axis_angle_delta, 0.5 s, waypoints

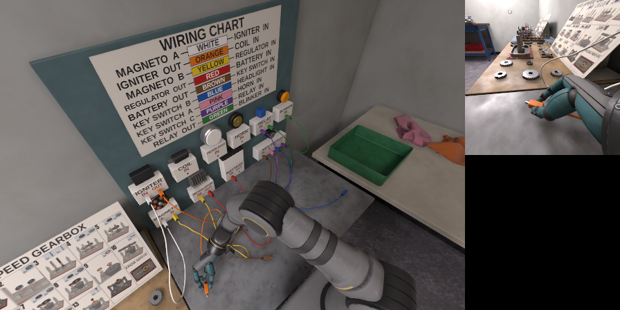R 373 247 32, -57 33 -75, 50 87 0, 3, tips 13 27 105, 13 49 106, 6 36 63. Base. Camera 124 252 800, 60 -40 -69, -62 -78 -8

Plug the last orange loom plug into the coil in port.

position: 3.0 -2.4 8.7; rotation: 0.02 -0.02 -1.00 26.4; gripper: 0.0; thumb: 0.3 2.2 -0.9; index: 0.5 -2.3 -1.1; middle: 0.0 0.0 -0.5
